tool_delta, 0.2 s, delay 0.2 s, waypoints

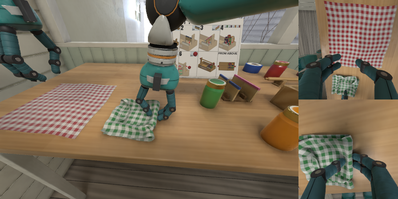R 15 202 220, -6 100 2, 98 7 -19, 15, tips 0 -15 146, 12 17 146, -12 18 146. L -267 88 252, 0 100 0, 10 0 100, 35, tips 0 26 145, 12 -26 147, -12 -25 146. Base. Head 5 35. Camera 219, 0 57 82, 100 0 0

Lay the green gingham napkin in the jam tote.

R500499502499500500485t500508500i500494500m500493500 L500500500500500500501t500501500i500501500m500500500 B500500500
